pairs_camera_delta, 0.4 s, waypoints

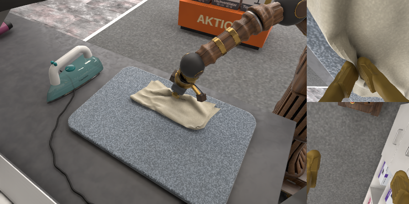R 491 -430 869, 4 66 75, -54 64 -54, 100. L 91 -34 794, -11 35 93, -54 77 -35, 2. Camera 1532, -3 -66 -75

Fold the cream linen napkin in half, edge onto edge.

R: position x=+0 y=+0 z=+0 rotation rx=+0.0 ry=-0.1 rz=+0.1 | L: position x=+5 y=-7 z=+2 rotation rx=-14.7 ry=-6.8 rz=+6.7 grip=+23
